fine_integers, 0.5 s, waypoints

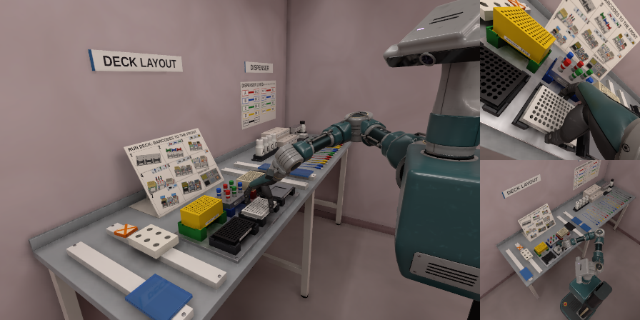R 528 -164 49, 0 0 -100, 100 -2 0, 79, tips 15 -2 125, 24 92 126, 6 92 125, -10 43 56, -22 42 51. Base. Camera 132 559 489, 52 -80 -30, -84 -54 -4
52849,-16369,4852,22447,21953,34,7863,1525,-156,12473,2394,9182,12566,636,9234,12515,-1048,4261,5586,-2197,4196,5087,0,0,0

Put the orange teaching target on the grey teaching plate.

52875,-16372,11715,22445,21962,13,9600,1519,-1096,12374,2400,10548,12471,641,10613,12528,-1045,4048,6359,-2125,3996,5706,17,14,-1
